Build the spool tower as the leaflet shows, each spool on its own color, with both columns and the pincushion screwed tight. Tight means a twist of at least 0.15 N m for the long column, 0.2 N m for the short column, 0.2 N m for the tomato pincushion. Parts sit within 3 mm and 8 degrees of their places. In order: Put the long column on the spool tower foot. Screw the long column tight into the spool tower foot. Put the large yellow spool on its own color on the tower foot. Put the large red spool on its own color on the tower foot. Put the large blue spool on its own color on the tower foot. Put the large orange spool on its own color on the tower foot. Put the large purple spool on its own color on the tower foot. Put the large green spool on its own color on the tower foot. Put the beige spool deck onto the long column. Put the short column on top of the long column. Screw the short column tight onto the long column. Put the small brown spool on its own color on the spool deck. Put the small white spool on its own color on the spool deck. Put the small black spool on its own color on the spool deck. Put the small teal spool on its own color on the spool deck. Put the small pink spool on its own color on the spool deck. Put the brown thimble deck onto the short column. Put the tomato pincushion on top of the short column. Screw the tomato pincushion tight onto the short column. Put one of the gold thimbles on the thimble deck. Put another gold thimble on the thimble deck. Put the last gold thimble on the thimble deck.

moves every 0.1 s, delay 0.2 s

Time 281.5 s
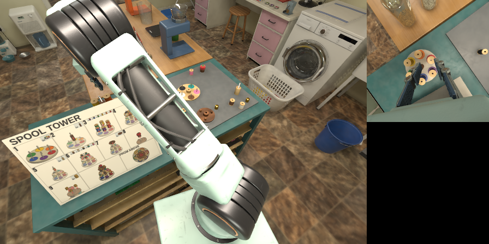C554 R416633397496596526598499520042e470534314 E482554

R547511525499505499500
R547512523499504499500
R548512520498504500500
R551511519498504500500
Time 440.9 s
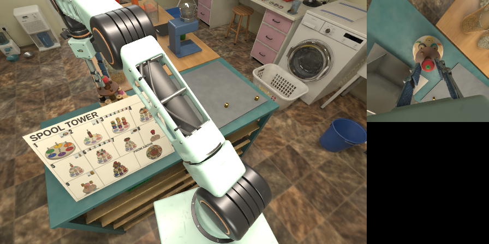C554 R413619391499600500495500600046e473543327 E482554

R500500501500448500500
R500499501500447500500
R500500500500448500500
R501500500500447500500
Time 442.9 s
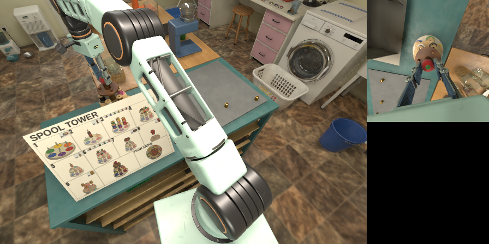C554 R413619391500600500423500564037e475544330 E482554

R500503500500552500500
R500503500500553500500
R500502500500553500500e492499492
R500502500500553499500e491499492
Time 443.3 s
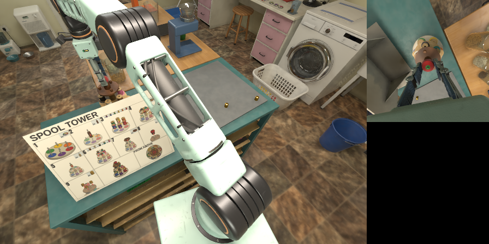C554 R413619392499600500480500598037e474543328 E482554

R500502499500553499500e492500494
R500502500500553500500
R499502500500552500500
R499502500500552499500
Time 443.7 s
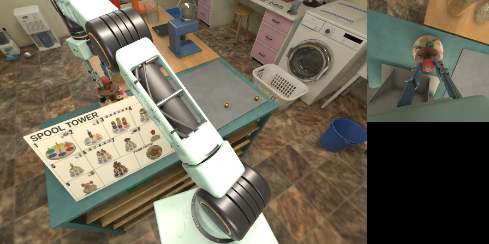C554 R413620391500600500564500577037e471543325 E482554

R499502499500552500500
R500502499500551500500
R499502500500552500500
R499502500500552500500
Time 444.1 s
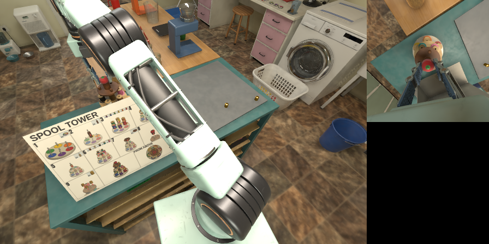C554 R413620391500600500598500519037e469543323 E482554

R499503499500551500500
R500503499500552500500
R500503500500552500500
R500502500500552500500
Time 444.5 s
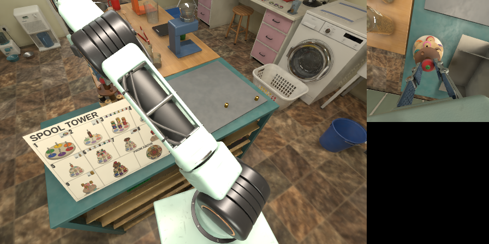C554 R413620391500600500583500444037e467544322 E482554

R500502500500552500500
R499502500500550500500
R499502500500540500500
R500502500500529500500
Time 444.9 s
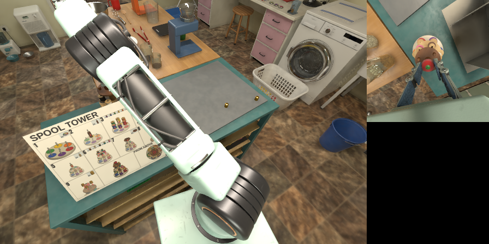C554 R413620391500600500519500402037e465545320 E482554

R500502500500525500500
R499502500500525500500
R499502500500525500500
R499502500500524500500
